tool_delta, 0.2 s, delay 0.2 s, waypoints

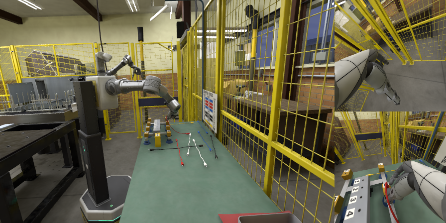R -10 413 1488, -51 81 29, 50 1 86, 5, tips 17 35 122, 20 64 123, 7 49 68, -11 47 60. L -353 29 2042, 0 100 0, -74 0 -67, 73, tips 9 10 133, 17 -112 134, 7 -47 81, -11 -44 72. Base. Camera 1369, -1 22 98, 100 4 0

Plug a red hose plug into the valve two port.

R529501422500500500511t499492501i498510500m499499509r500498508 L500500500500500500500t500500500i500500500m500500501r500500500 B500500501
